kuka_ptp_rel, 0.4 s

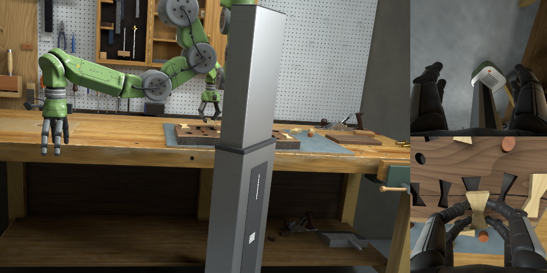R joints 47 -40 80 60 43 -124 -50, 314 -443 965, 1 -1 -100, 69 72 0, 24, tips 18 -21 146, 18 19 146, -18 19 146, -18 -20 146. L joints 51 -29 72 63 50 -135 130, 310 480 983, 0 0 -100, 65 -76 0, 126, tips 18 74 147, 18 -74 147, -18 -74 147, -18 74 147. Torso joints 844. Base. Camera -704 1267 1315, 50 -84 -22, -84 -53 8

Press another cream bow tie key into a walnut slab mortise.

R: PTP_REL {A1 2.34, A2 -5.40, A3 0.06, A4 5.24, A5 -0.41, A6 0.52, A7 -3.25}
R: GRIP(8.9)
L: PTP_REL {A1 0.06, A2 0.25, A3 -0.32, A4 0.68, A5 0.78, A6 -1.09, A7 0.71}
SET_torso({t1 -2.6})
